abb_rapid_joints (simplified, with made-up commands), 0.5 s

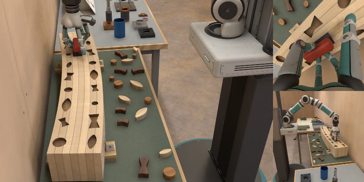R joints 20 42 84 0 54 -21, 640 -213 182, 0 0 -100, 100 0 0, 29, tips 0 -23 146, 100 -33 140, 13 18 146, -12 18 146, -100 -33 140. Torso joints 695. Base. Camera 580 1144 826, -13 -82 -56, -99 15 0
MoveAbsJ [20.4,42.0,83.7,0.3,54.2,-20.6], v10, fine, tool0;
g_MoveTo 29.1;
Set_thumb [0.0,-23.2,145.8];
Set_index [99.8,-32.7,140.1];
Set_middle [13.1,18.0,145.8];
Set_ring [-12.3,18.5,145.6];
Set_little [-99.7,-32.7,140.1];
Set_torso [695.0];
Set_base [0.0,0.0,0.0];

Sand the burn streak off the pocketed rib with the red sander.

MoveAbsJ [28.4,48.4,72.9,0.3,58.5,-28.1], v200, fine, tool0;
g_MoveTo 14.5;
Set_thumb [0.0,1.8,131.0];
Set_index [100.0,-32.7,140.0];
Set_middle [6.6,-2.6,134.8];
Set_ring [-9.2,-2.5,135.6];
Set_little [-99.9,-32.7,140.0];
